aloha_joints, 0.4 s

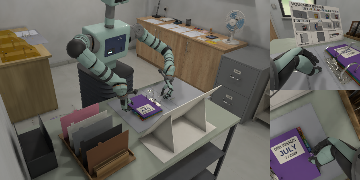R joints 108 65 -129 111 128 -35 131, 439 -172 853, -10 82 -56, 7 -56 -83, 14, tips 13 26 104, 17 52 105, 4 53 105. L joints 39 51 -48 107 64 -36 70, 490 79 835, -11 -70 -71, -99 16 0, 13, tips 13 -26 105, 18 -52 105, 4 -53 105. Torso joints 228. Base. Camera 1146 -902 1601, -58 62 -53, 72 70 3
[0.678, 0.898, -0.844, 1.865, 1.114, -0.637, 1.225, 0.17, 0.013, -0.026, 0.105, 0.018, -0.052, 0.105, 0.004, -0.053, 0.105, 1.881, 1.127, -2.248, 1.929, 2.227, -0.613, 2.290, 0.17, 0.013, 0.026, 0.104, 0.017, 0.052, 0.105, 0.004, 0.053, 0.105, 0.228, 0.000, 0.000, 0.000]

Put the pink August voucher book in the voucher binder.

[0.678, 0.897, -0.846, 1.861, 1.115, -0.634, 1.222, 0.17, 0.012, -0.026, 0.105, 0.018, -0.052, 0.106, 0.004, -0.053, 0.105, 2.026, 1.175, -2.215, 1.994, 2.135, -0.923, 2.381, 0.18, 0.013, 0.026, 0.104, 0.018, 0.053, 0.105, 0.003, 0.053, 0.105, 0.230, 0.000, 0.000, 0.000]
